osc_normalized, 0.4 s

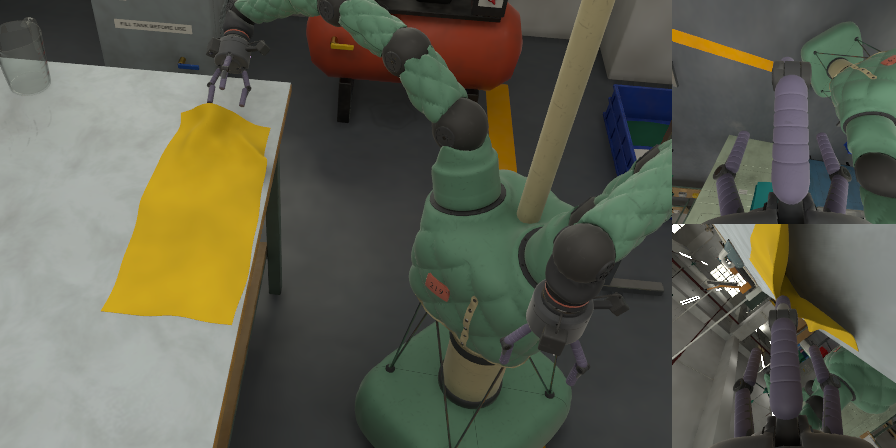R 296 -669 903, 68 66 -33, -24 -23 -94, 75. L 369 301 1046, 0 0 -100, 0 -100 0, 102. Camera 1048 569 2027, -46 -50 -73, -77 64 4

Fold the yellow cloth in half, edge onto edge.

[0.013, 0.018, 0.223, -0.219, 0.217, -0.003, -0.61, 0.000, -0.001, 0.000, 0.000, 0.000, 0.000, -1.00]
